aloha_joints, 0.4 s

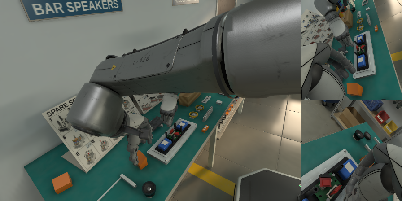R joints 75 15 -79 79 85 -43 -24, 614 196 82, 11 3 -99, -12 99 1, 0, tips 19 45 122, 20 56 124, 7 48 68, -11 46 60. L joints 84 89 -96 88 144 -63 -81, 566 486 218, 0 0 -100, -21 98 0, 66, tips 12 -10 134, 26 -92 135, 7 -92 135, -11 -44 71. Torso joints 705. Base. Camera 347 744 565, 48 -73 -49, -86 -49 -11
[1.459, 1.562, -1.670, 1.543, 2.510, -1.095, -1.408, 0.64, 0.012, -0.010, 0.134, 0.026, -0.092, 0.135, 0.007, -0.092, 0.135, -0.011, -0.044, 0.071, 1.312, 0.257, -1.384, 1.380, 1.487, -0.757, -0.426, 0.00, 0.019, 0.045, 0.122, 0.020, 0.056, 0.124, 0.007, 0.048, 0.068, -0.011, 0.046, 0.060, 0.705, 0.000, 0.000, 0.000]

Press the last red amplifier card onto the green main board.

[1.459, 1.562, -1.670, 1.543, 2.510, -1.095, -1.408, 0.64, 0.012, -0.010, 0.134, 0.026, -0.092, 0.135, 0.007, -0.092, 0.135, -0.011, -0.044, 0.071, 1.313, 0.227, -1.323, 1.321, 1.654, -0.865, -0.654, 0.00, 0.020, 0.054, 0.118, 0.021, 0.048, 0.120, 0.007, 0.048, 0.069, -0.011, 0.046, 0.060, 0.705, 0.000, 0.000, 0.000]
